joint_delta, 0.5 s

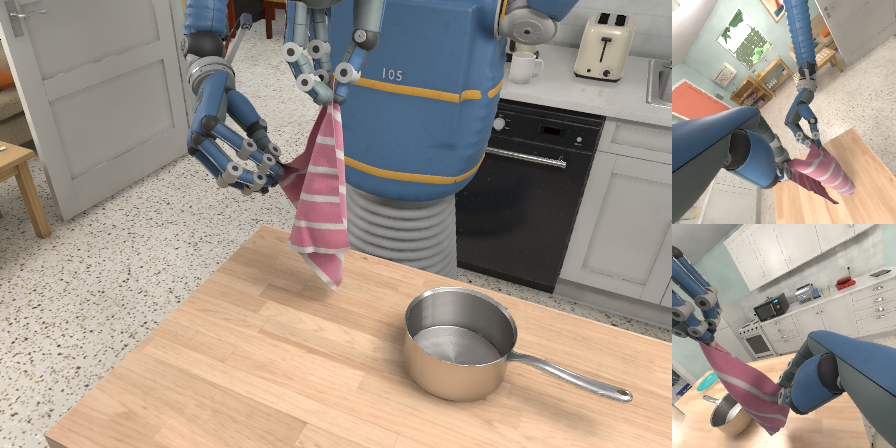R joints 143 1 5 118 -56 44 88, 681 -18 251, 2 83 -56, 100 -3 0, 0, tips 25 66 198, 37 85 201, 6 81 199, -22 81 194. L joints 147 23 37 84 -9 -49 -66, 705 111 431, 22 3 -98, -16 99 -1, 0, tips 26 -67 198, 36 -87 202, 8 -81 199, -22 -81 194. Torso joints 330. Camera 1427 462 737, -74 -36 -57, -43 90 1

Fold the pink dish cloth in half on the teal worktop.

R607479472509348364588500t505531487i499476491m501493496r500501500 L583428394593536630720500t504468487i500525490m501507497r500500500
